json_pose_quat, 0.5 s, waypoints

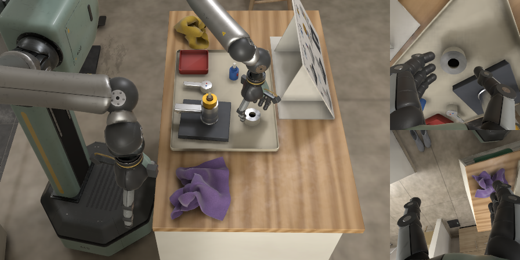R 452 -497 314, 0 0 -100, 0 100 0, 126, tips 0 -75 145, 23 74 147, 0 74 147, -23 74 147. L 670 21 58, 0 0 -100, -54 -84 0, 71, tips 0 45 145, 23 -44 146, 0 -44 146, -23 -43 146. Base. Camera 724 -1008 1301, -14 58 -80, 98 21 -2
{"right": {"position": [0.452, -0.497, 0.314], "rotation": [0.001, 0.000, -1.000, -0.001], "gripper": 0.126, "thumb": [0.000, -0.075, 0.145], "index": [0.023, 0.074, 0.147], "middle": [0.000, 0.074, 0.147], "ring": [-0.023, 0.074, 0.147]}, "left": {"position": [0.670, 0.021, 0.058], "rotation": [0.000, -0.959, 0.283, 0.001], "gripper": 0.071, "thumb": [0.000, 0.045, 0.145], "index": [0.023, -0.044, 0.146], "middle": [0.000, -0.044, 0.146], "ring": [-0.023, -0.043, 0.146]}, "base": [0.000, 0.000, 0.000]}

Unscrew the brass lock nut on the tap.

{"left": {"position": [0.542, -0.013, 0.192], "rotation": [0.000, -0.889, 0.457, 0.003], "gripper": 0.065, "thumb": [0.000, 0.042, 0.145], "index": [0.023, -0.040, 0.146], "middle": [0.000, -0.041, 0.146], "ring": [-0.023, -0.041, 0.147]}}
